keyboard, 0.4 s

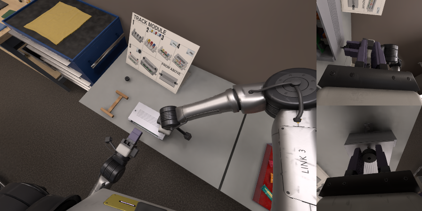R 43 622 125, -1 100 -1, -42 -1 -91, 28. L -93 558 88, 51 0 86, 0 -100 0, 13. Base. Head 14 69. Camera 711, 0 93 36, 100 0 0

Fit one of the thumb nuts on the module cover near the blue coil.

R> f2 x9
